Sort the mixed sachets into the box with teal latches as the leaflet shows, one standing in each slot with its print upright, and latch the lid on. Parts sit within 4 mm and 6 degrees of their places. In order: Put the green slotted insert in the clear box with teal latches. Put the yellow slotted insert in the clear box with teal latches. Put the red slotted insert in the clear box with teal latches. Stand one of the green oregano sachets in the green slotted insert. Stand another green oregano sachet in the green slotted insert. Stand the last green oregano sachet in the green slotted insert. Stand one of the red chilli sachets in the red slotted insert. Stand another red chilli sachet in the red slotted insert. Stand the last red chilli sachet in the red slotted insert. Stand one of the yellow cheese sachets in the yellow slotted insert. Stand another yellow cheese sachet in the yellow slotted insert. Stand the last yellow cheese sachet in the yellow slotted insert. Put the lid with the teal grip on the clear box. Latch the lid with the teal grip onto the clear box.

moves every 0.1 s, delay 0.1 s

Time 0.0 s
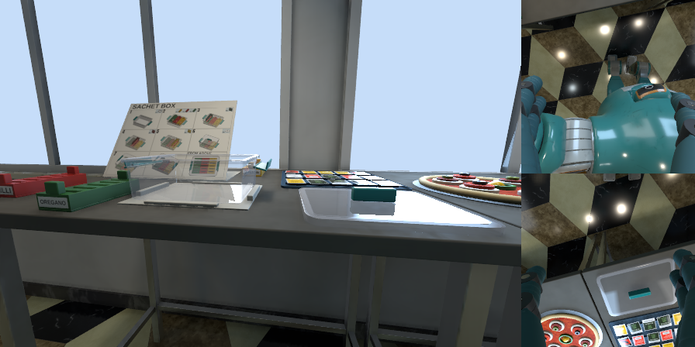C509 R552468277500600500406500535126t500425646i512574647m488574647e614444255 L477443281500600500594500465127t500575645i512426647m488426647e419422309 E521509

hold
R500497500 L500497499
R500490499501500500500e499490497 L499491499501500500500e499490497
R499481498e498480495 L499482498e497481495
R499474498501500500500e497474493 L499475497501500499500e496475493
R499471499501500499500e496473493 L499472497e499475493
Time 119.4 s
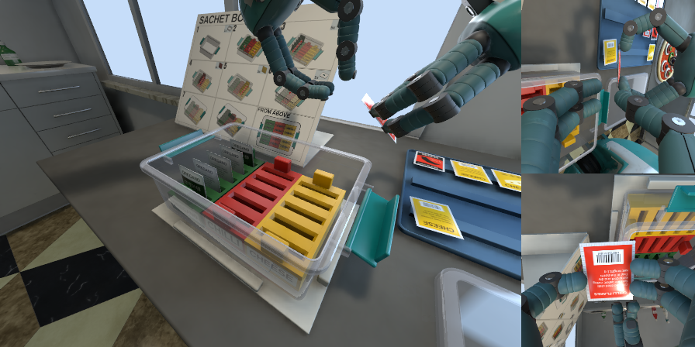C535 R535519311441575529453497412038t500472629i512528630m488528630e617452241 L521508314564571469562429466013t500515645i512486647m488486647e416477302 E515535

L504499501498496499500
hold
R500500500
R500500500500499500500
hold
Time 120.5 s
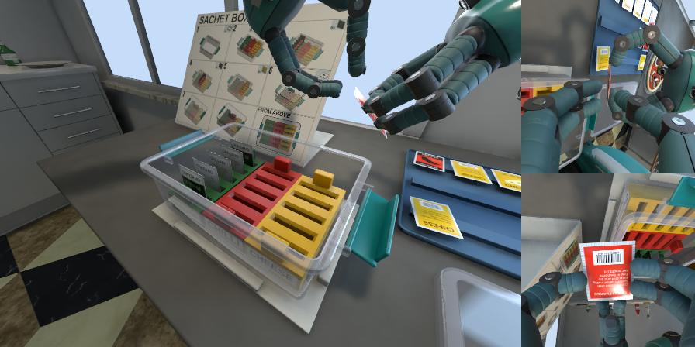C535 R532518311437573527461500408038t500472629i512528630m488528630e617454242 L523508314567568471563427474013t500515645i512486647m488486647e415478302 E515535

L508508496
L507506497
L505504498
L503503499t500497500i500504500m500504500
Lt500496500i500505500m500505500
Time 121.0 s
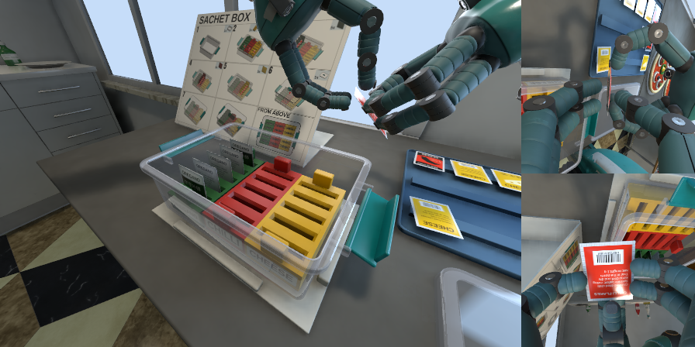C535 R532518311437573527461500408038t500472629i512528630m488528630e617454242 L526511313567569471563428472013t500515645i512486647m488486647e418479302 E515535

L501501499i500505500m500505500
Lt500496500i500505500m500505500
Lt500496501i500505500m500505500
Lt500496501i500505500m500505500
Lt500500499i500501499m500501499
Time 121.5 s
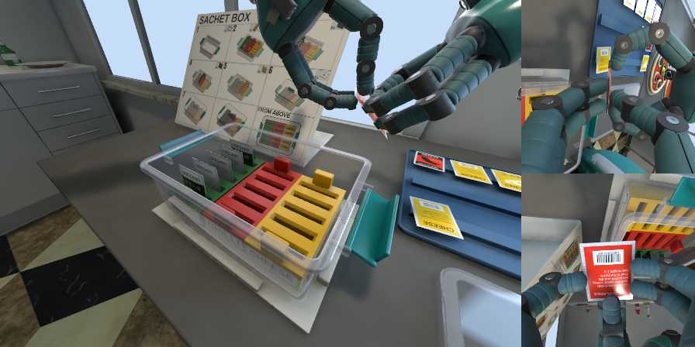C535 R532518311437573527461500408038t500472629i512528630m488528630e617454242 L527512313567569471563427472001t500510645i512492647m488492647e418479302 E515535

Lt500496497i500504498m500503498
L500499500t500493496i500506497m500506497
R500499500t500501500i500499500m500499500 Lt500491496i500507497m500507497
Rt500497501i500503501m500503501
Rt500494502i500505502m500505502 L500499501
Rt500493502i500506502m500506502
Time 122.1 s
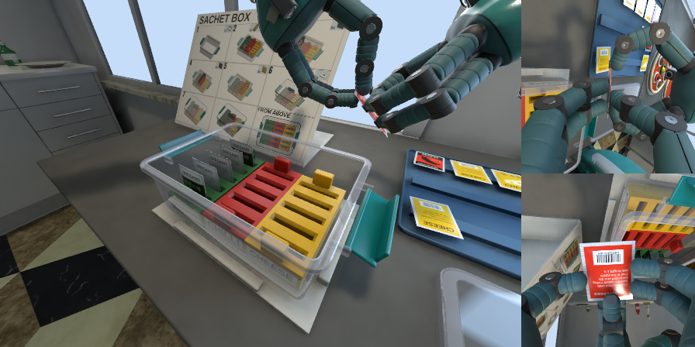C535 R532517311437573527461500408039t500472629i512528630m488528630e617454242 L527512313567569471563427472000t500509645i512493647m488493646e418479302 E515535

Rt500496501
hold
hold
R500499500 L500499500
hold
R501498499 L500499500
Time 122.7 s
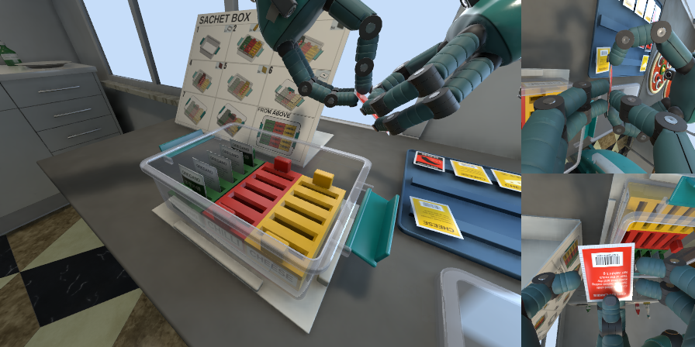C535 R532517311437573527461500408051t500466631i512533632m488533632e617454242 L527511313567569471563427472000t500509645i512493646m488493646e419479302 E515535

R505493497 L499499499499497502500
R511489496499502500500t500501499 L497499499499494504500
R516493499496507499500t500503499i500498500m500498500 L495499499498490507500
R519501504493514498500t500501499i500499500m500499500 L492500500497486510500
R522508510490520497500t500502500i500498500m500498500 L489499500496480514500
